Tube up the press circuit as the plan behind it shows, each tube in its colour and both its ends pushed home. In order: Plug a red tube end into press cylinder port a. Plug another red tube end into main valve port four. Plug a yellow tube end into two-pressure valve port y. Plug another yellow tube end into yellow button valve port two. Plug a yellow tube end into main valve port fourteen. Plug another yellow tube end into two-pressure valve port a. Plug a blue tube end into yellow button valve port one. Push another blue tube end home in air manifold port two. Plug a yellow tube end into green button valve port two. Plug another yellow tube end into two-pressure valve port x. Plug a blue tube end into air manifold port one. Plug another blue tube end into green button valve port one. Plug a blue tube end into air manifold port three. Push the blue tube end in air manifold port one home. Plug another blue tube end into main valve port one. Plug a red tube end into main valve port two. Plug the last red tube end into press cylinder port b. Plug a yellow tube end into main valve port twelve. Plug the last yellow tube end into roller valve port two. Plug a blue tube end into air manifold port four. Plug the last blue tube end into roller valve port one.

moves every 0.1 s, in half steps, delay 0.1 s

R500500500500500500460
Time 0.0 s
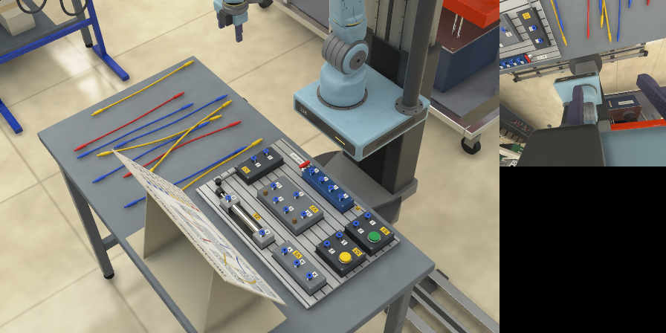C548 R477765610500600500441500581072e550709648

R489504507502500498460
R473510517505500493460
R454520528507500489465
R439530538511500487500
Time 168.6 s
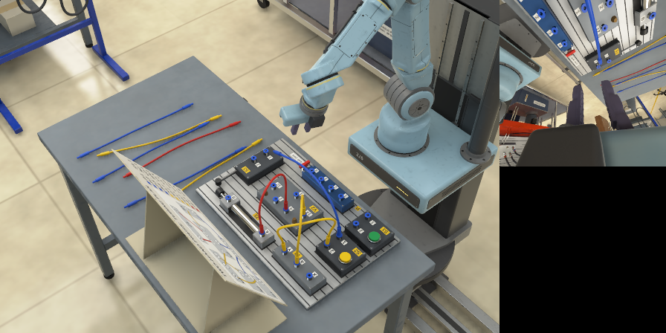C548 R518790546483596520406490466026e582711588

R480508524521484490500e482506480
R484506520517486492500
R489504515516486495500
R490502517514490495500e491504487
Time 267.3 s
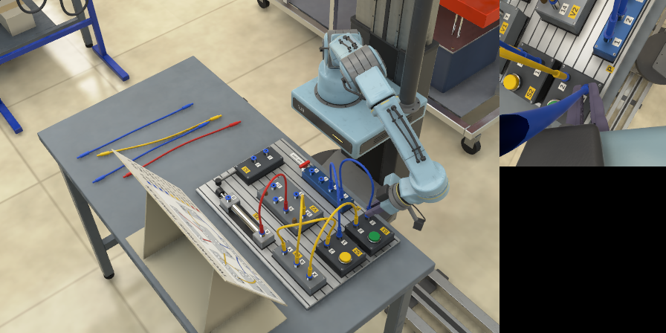C548 R557831508437576517527501596008e556760566

R496520504
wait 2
R498508504
R500502504
R498496504
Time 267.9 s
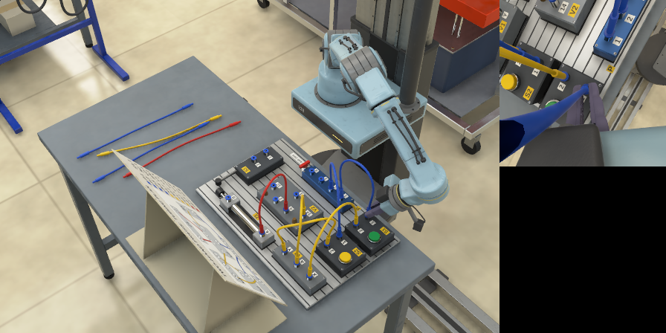C548 R557831508437576517527501596008e556760566

R498490504
hold
hold
R498490502500500502514
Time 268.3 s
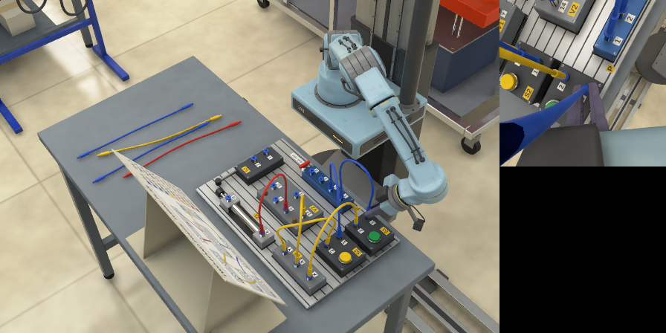C548 R557831508438577517527501596008e556760566

R498490502502500502511
hold
R502498502
R510490497500500500500
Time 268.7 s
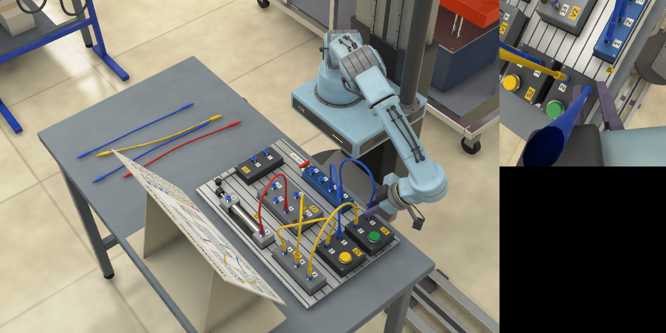C548 R556830508438576518527500596019e556759566

R521472490500498496500
R535450493499494490500
R545434506497490484500e498462524
R547432526496486478500
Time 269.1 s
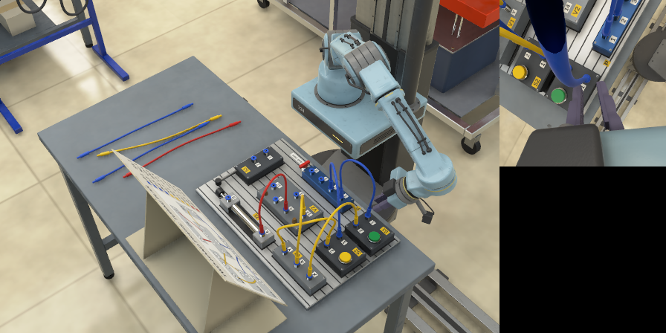C548 R562822507441580515524500597019e559757568

R536446545496482474500
R521458550497482472500
R506468546497482470500
R494476541499480470500
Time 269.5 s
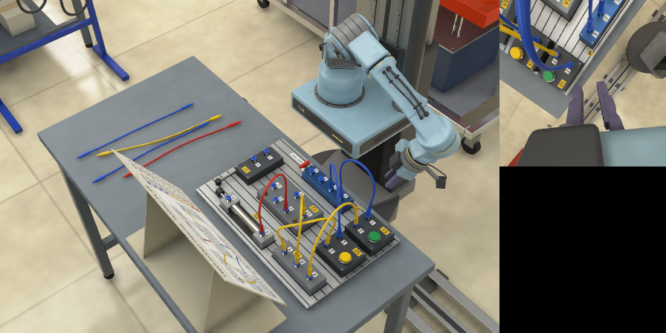C548 R569811516457590506511499599019e551744578

R484478542501480470500
R474482545501480470500
R469486551503480470500e423470559
R461486560503480472500
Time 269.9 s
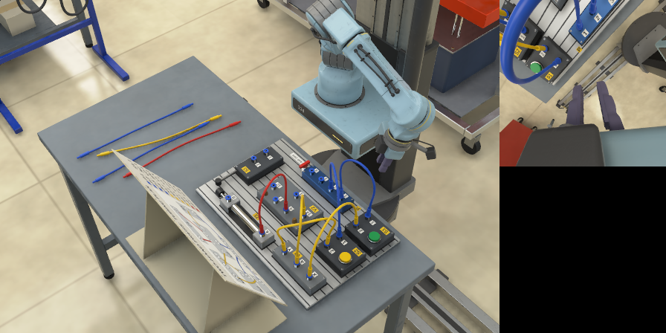C548 R565807526478597500495498600019e537734590

R456488564503482472500
R452488569505480471500e425480575
R448488569505480471500
R445492573505482471500
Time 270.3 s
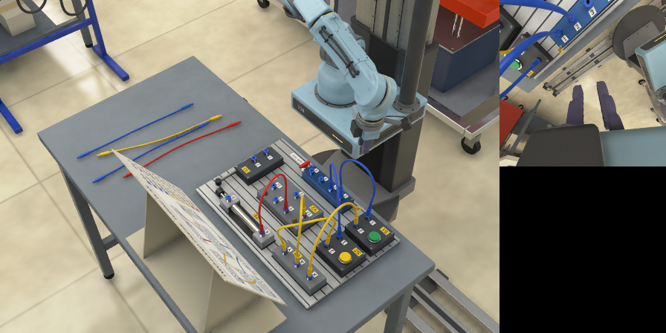C548 R554803542501600502478499597019e517728610

R439496582507482471500e460478590
R433500579510484473500e474480585
R429502575508486477500
R420504568508488479500
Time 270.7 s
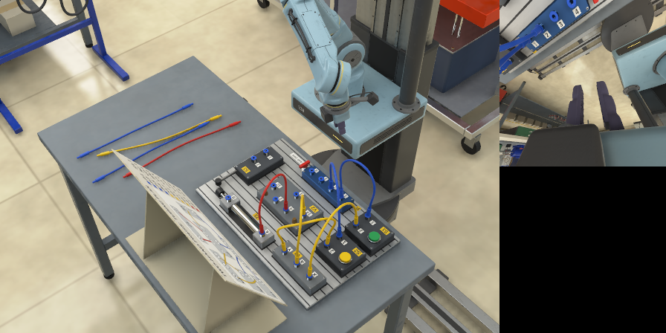C548 R540803559520598508466500594019e509724629

R414504564510490481500
R409504561510492483500e441524554
R405506559508492483500
R403508559508492483500
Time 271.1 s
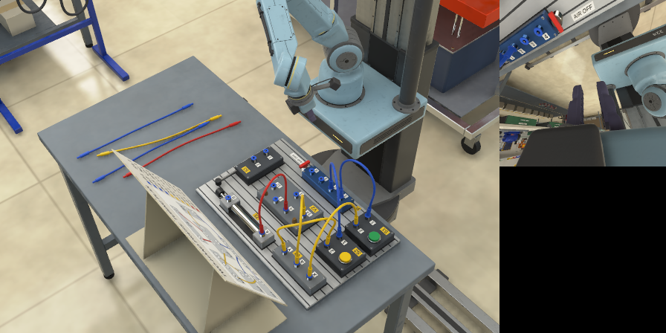C548 R520804573533593515459499591019e497729642

R407508557509492485500e454532544
R405508557509492485500
R405508555508494483500
R409508555509494485500e461534530
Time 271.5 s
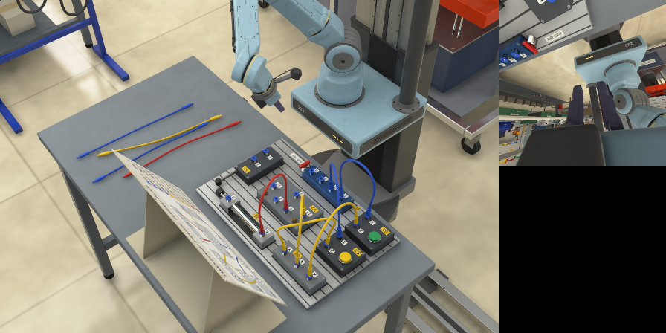C548 R503805584542588522454500589019e490734650

R411508555509494485500
R411510559509494487500
R411514562509494489500e476528524
R412514564507496489500
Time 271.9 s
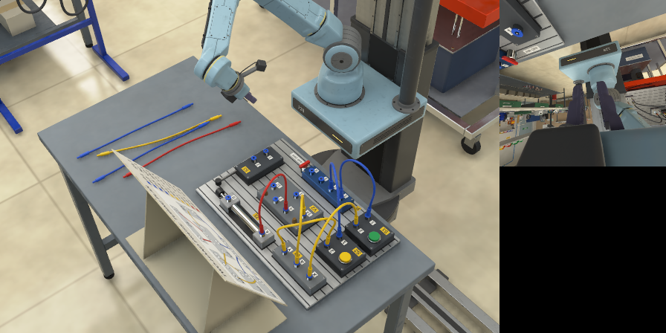C548 R483807597550582528450500587019e483740656

R409514563507498491500
R411516562507498493500e479524512
R410520565505498493500
R410524567505500491500
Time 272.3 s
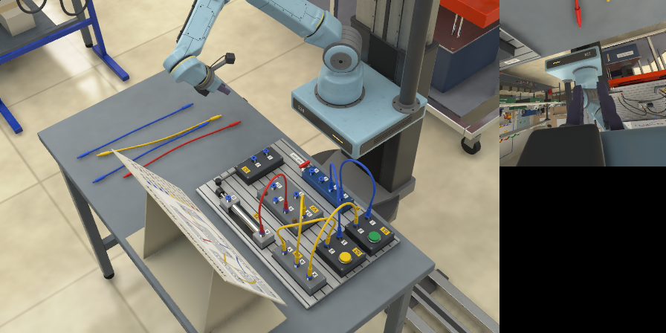C548 R462811613555577532449501586019e477747661

R411526562507498491500
R411530560507498491500e470538485
R415534560507498493500
R419544560509498491500
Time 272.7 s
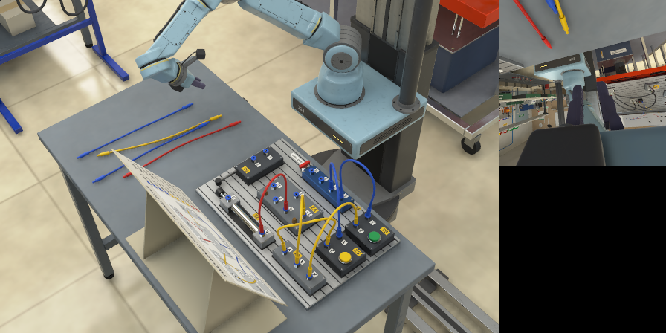C548 R445816625560572535448501585019e473752660

R430556551509498489500
R447572533507498491500e462568477
R473584513506498495500
R490580503506498497500
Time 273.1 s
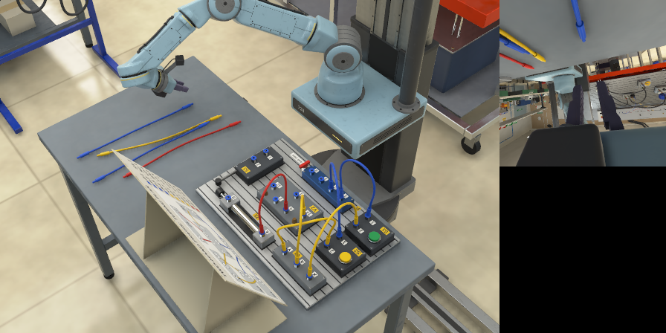C548 R432829635564566539447501585019e465764654

R496560500
R498536500
R500516500
R500504500500500500500
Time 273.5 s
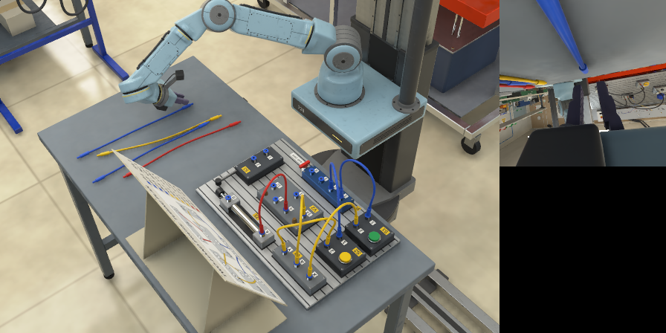C548 R431840635565564541446500584019e461773654

Re499506506
R500500500
hold
hold
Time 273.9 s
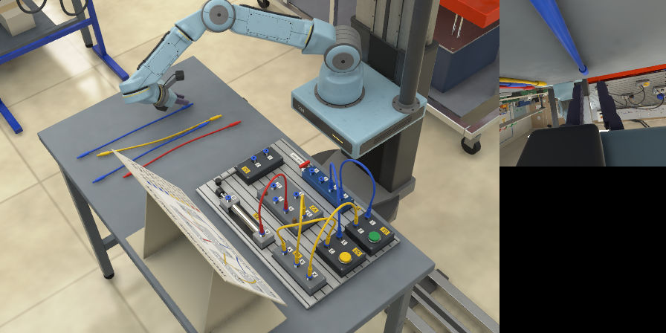C548 R431841635565564541446500584019e461774655

R500506500
R502514502
R502522502
R502524500
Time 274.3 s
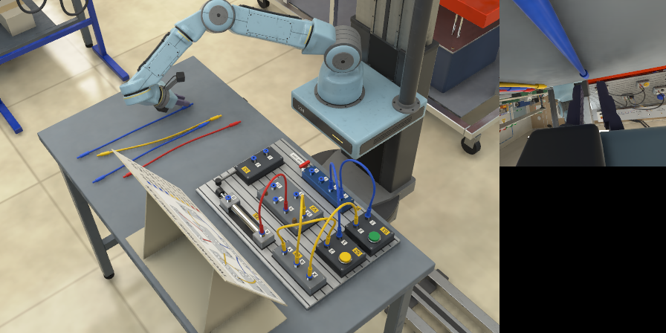C548 R432843635565564541446500584019e460776656

R502520500
R502514500
hold
R500502500
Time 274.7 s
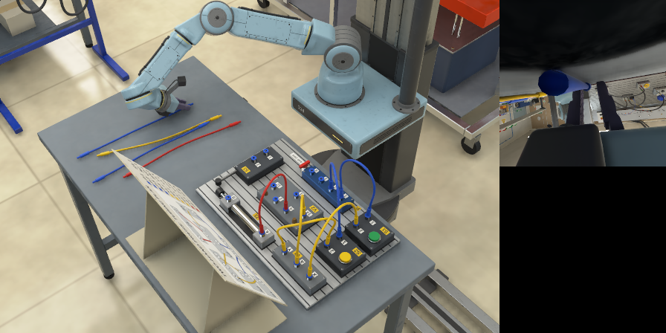C548 R432846635565564541446500584019e460778656

hold
R500502500500500500480
hold
hold
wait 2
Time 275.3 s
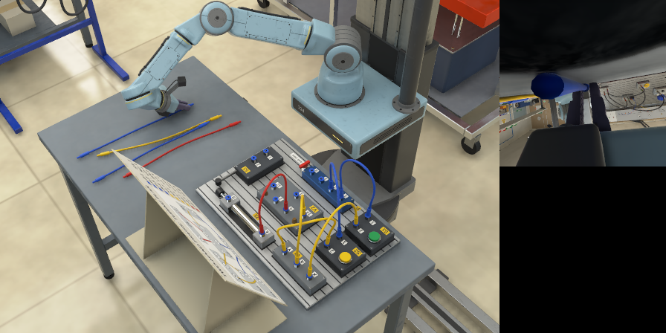C548 R432846635565564541446500584009e459778656

hold
hold
hold
R496484500495500507500
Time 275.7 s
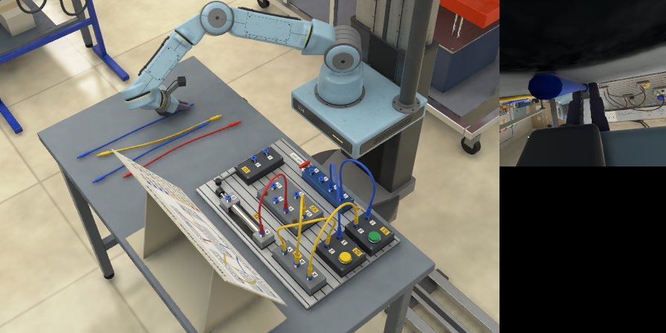C548 R432846635565564541446500584009e459778656

R490464499489500513500
R488440497486502519500
R485424491482502522500e526446540
R487408489480502522500
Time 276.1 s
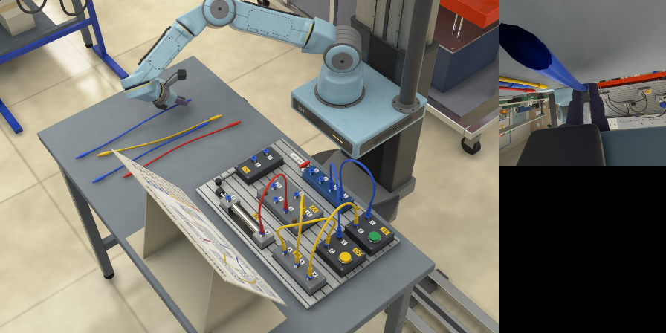C548 R430837634557574535447501585008e464768662

R491404489480502520500
R497404488482502518500e534444525
R499404488483504516500
R503406488481504514500
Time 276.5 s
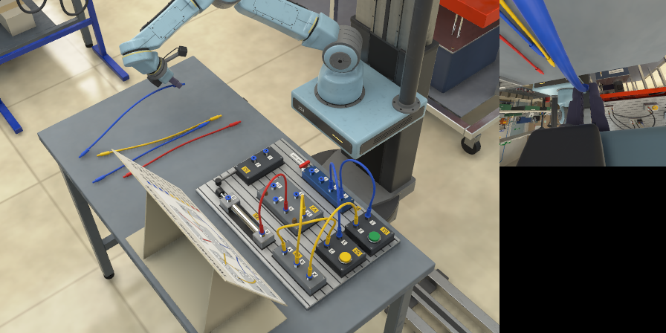C548 R428816632546586522448506585008e471756667

R508406483477504512500
R516420482475506510500e531466533
R522432476471508511500
R533446471469510509500
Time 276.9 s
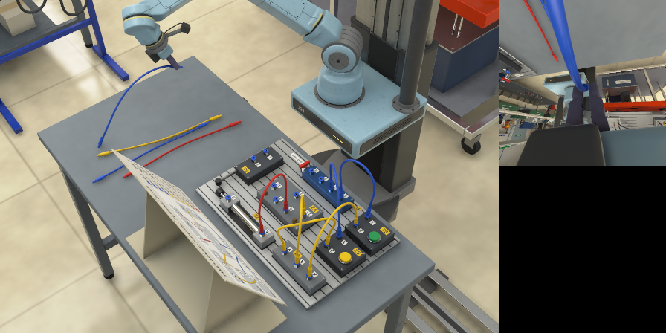C548 R430798628539592508450514585008e477748672

R541454464469510507500
R550458459469510507500
R556466455469508509500e531490553
R561476448471506513500
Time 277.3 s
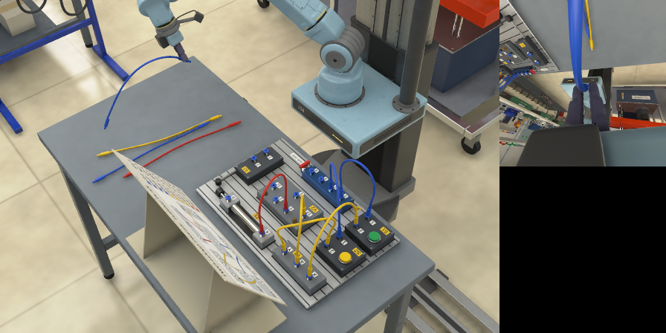C548 R439788621532593483454531583008e485743682

R569486445473504517500e535490549
R575496441480502520500
R575504439486500521500
R574506437490498523500e530476503
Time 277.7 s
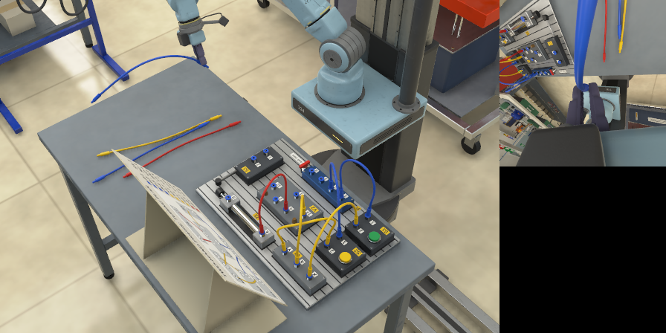C548 R454784609520592465452540578008e492741692

R577506439494496525500
R575508439494494523500
R573510439496494522500
R573514441496496522500e533464469
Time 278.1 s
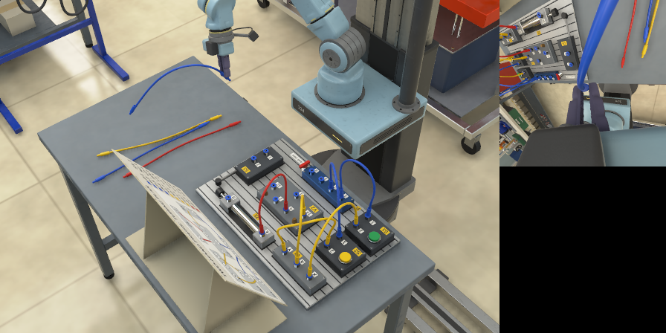C548 R470785595505592460444535575008e500734690

R577518441496496522500
R577520443496494522500
R577520443496494522500
R575524445496496520500
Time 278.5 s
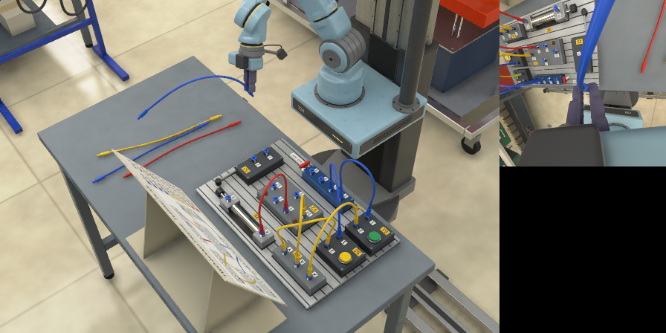C548 R487789582491590458435527572008e509725681

R575530445496496518500e564456428
R577534445498494518500
R573536447498494518500
R568534453498496516500
